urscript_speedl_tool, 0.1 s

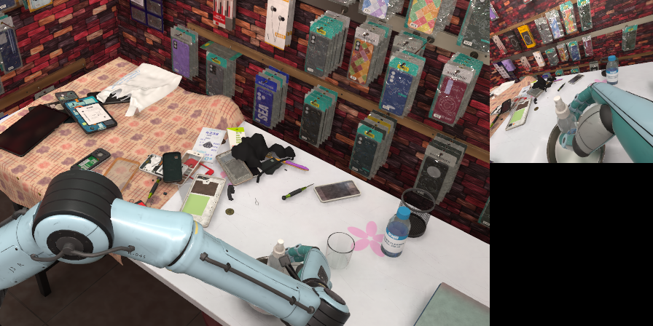R 120 967 769, -55 66 51, 69 1 72, 32, tips 18 28 148, 28 77 149, 8 79 150, -12 51 67, -26 50 61. Camera 1074, 3 66 75, 100 -5 0

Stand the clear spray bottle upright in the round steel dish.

speedl(in_tool([-0.020, 0.005, 0.021, 0.00, 0.00, 0.00]), a=5)
rq_move(216)
set_thumb([0.000, 0.000, 0.000])
set_index([0.000, 0.000, 0.000])
set_middle([0.000, 0.000, 0.000])
set_ring([0.000, 0.000, 0.000])
set_little([0.000, 0.000, 0.000])
